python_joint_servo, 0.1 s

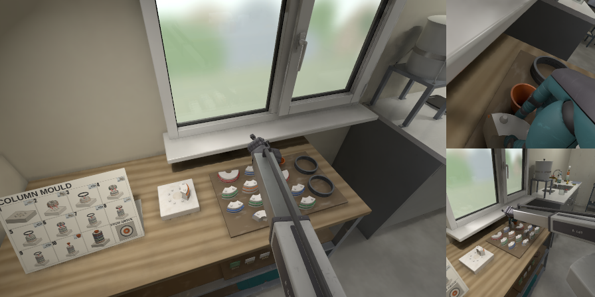R joints -27 79 298 -39 -61 99, 858 307 65, 24 18 -95, 61 -79 0, 6, tips 15 28 121, 15 64 122, 6 34 81, -8 30 73, -17 31 64. Torso joints 717. Base. Camera 31 206 883, 68 30 -68, 40 -92 0
arm.servo_j([-0.473, 1.383, 0.298, -0.678, -1.062, 1.730])
arm.gripper.move(0.006)
arm.move_thumb(0.015, 0.028, 0.121)
arm.move_index(0.015, 0.064, 0.122)
arm.move_middle(0.006, 0.034, 0.081)
arm.move_ring(-0.008, 0.030, 0.073)
arm.move_little(-0.017, 0.031, 0.064)
torso.move(0.717)
base.move(0.000, 0.000, 0.000)

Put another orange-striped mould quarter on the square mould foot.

arm.servo_j([-0.473, 1.386, 0.297, -0.677, -1.064, 1.728])
arm.gripper.move(0.000)
arm.move_thumb(0.016, 0.038, 0.118)
arm.move_index(0.017, 0.053, 0.120)
arm.move_middle(0.006, 0.033, 0.077)
arm.move_ring(-0.008, 0.029, 0.069)
arm.move_little(-0.016, 0.030, 0.060)
